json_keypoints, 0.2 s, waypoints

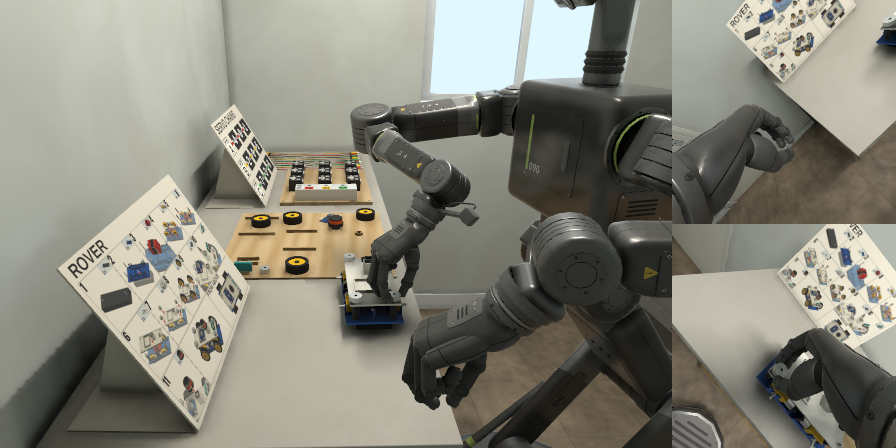R 372 31 82, -1 1 -100, 98 19 0, 16, tips 14 31 124, 24 63 125, 6 62 125, -10 43 56, -22 42 51. L 428 382 152, 0 0 -100, -91 42 0, 5, tips 15 -37 124, 24 -56 125, 6 -57 125, -10 -40 66, -22 -39 60. Base. Camera 641 809 551, -18 -91 -38, -98 20 0
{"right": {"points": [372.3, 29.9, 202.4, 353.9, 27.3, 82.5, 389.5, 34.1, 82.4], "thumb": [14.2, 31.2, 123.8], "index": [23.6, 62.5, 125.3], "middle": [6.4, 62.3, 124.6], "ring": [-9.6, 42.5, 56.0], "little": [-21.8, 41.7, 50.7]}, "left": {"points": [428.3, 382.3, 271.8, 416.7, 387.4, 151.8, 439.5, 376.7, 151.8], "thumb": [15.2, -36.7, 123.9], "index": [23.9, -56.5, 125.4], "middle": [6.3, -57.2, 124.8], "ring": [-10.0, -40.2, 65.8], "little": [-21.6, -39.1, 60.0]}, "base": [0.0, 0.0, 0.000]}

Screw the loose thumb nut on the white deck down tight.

{"right": {"points": [372.1, 33.0, 202.6, 361.4, 36.5, 82.7, 381.5, 28.5, 82.6], "thumb": [17.6, 44.0, 120.0], "index": [22.5, 56.2, 123.5], "middle": [6.2, 57.3, 122.7], "ring": [-9.7, 42.7, 55.9], "little": [-21.5, 41.7, 50.6]}, "left": {"points": [428.4, 382.7, 271.4, 416.7, 387.9, 151.4, 439.6, 377.2, 151.4], "thumb": [15.2, -36.0, 124.2], "index": [23.8, -56.0, 125.0], "middle": [5.6, -56.6, 125.1], "ring": [-10.1, -40.0, 66.2], "little": [-21.4, -39.2, 60.0]}}
